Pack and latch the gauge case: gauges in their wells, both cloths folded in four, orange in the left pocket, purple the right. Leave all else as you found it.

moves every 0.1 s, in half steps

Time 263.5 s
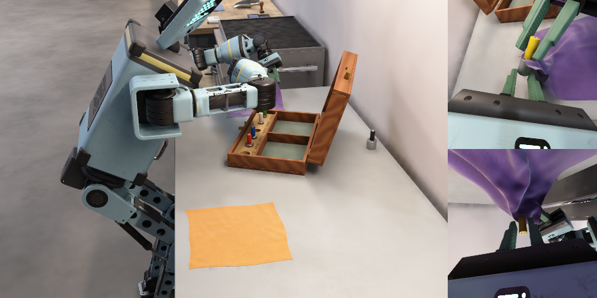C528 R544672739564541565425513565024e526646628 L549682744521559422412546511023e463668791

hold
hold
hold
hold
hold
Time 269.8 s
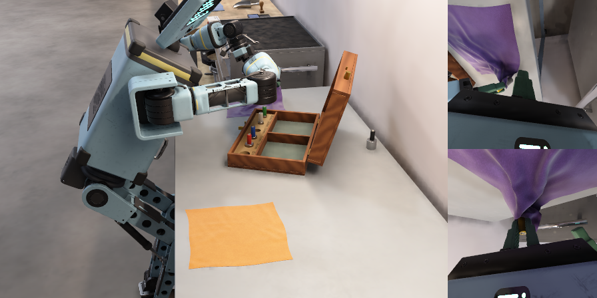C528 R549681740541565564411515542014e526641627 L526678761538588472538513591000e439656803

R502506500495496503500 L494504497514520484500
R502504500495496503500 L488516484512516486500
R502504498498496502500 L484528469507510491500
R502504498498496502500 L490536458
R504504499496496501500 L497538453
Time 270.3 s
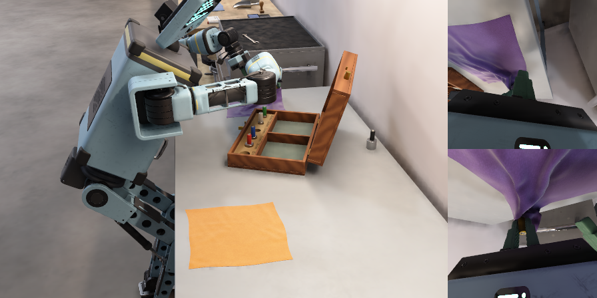C528 R550682739537568563409514538014e526641628 L524684754543587475550500587000e435657804

R504502501 L499532462500500500500
L500522472
R500500500500500502500 L500510486
hold
hold
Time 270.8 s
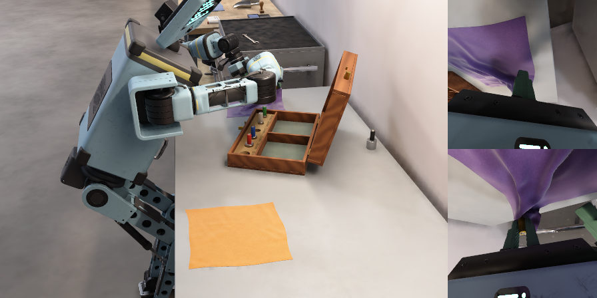C528 R550683740536570562408514537014e526641628 L524688749543587475550500587000e438660803

L500500500
hold
L500504498
L501510496
L499512496
L499510496
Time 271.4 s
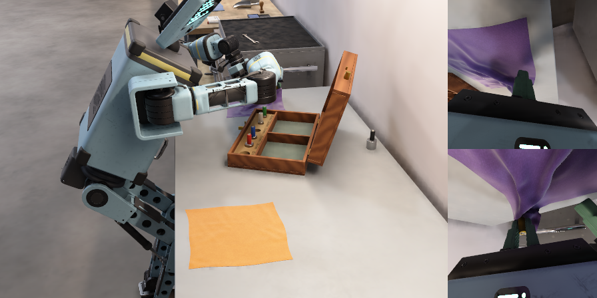C528 R550683740536570562408514537014e526641628 L524690748543587475550500587000e438661803

L501510496
L501510494502500498500
L501510496
L501510496500500500500
L500512498
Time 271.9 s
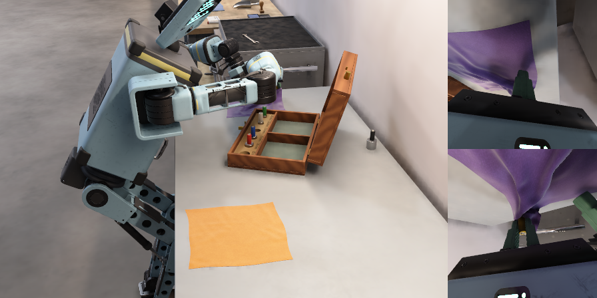C528 R550683740536569562408514537014e526641628 L524693747544587476550499587000e438662803

L500512498
L498512500
L498510500
L500510500
L500514500
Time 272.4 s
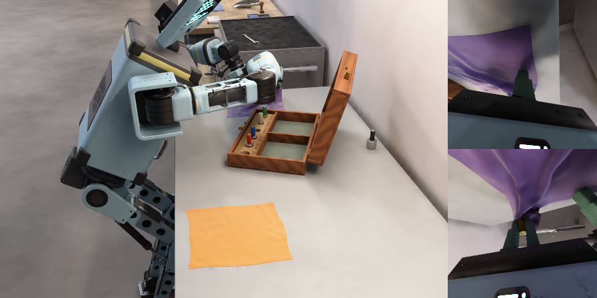C528 R550683740536569562408514537014e526641628 L524695747544586475550499587000e437662802

L500500500
hold
hold
hold
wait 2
L500502500
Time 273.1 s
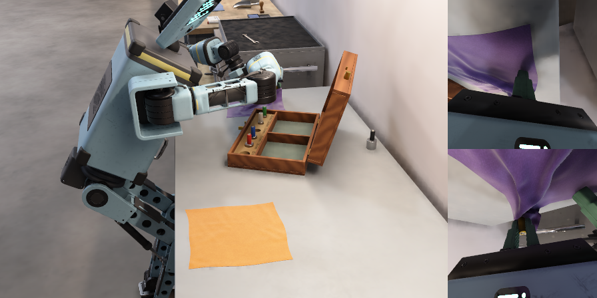C528 R550683740536569562408514537014e526641628 L524695747544587475550499587000e438663802

L500508500
L500514500
L500520500
L500524500
L500530500
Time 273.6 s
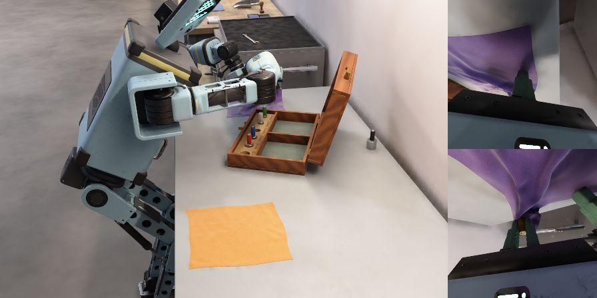C528 R550682739536569563408514537014e526641628 L524695747545586475550499587000e437663803

L500536500
L500538500
L500540500
hold
L500542500
hold
R504502503
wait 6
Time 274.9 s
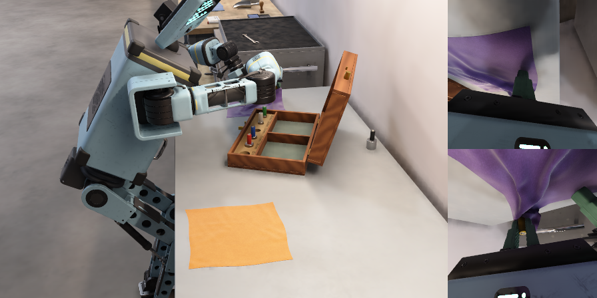C528 R550682739536569563408514537014e526641628 L524695747546585475550498587000e436663803

R508502501
R512502500
R514502498
R512502498
R512502500
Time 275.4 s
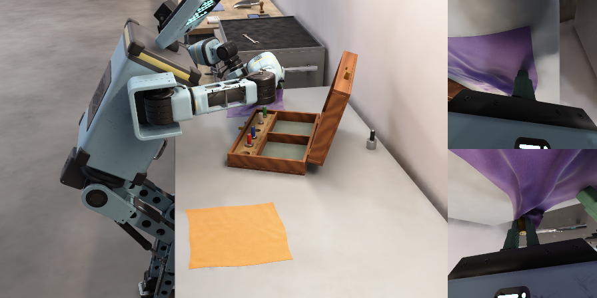C528 R552682739536569563408514537014e526641628 L524695747546585475550498587000e436663803

R512502500
R512502500
R512502500
R512502500
R514502500
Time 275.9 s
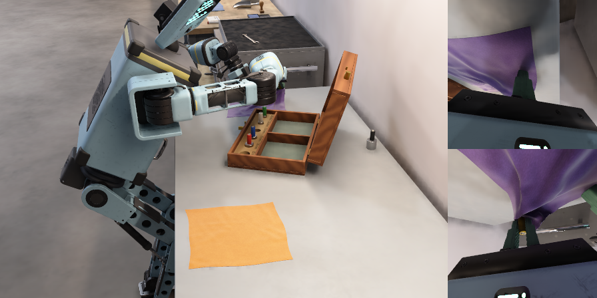C528 R554682738536569563408514537014e526642627 L524695747546585475550498587000e436663803

R514504500
R512504500
R512502500
R512502500
R512504500
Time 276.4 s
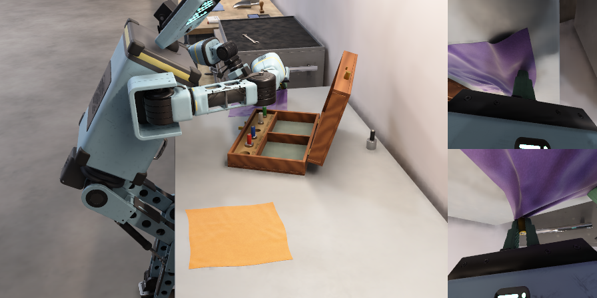C528 R556682737536569563408514537014e526642627 L524695747546585475550498587000e436663803

R514504498
R514502498
R512502500
R512502500
R512502500
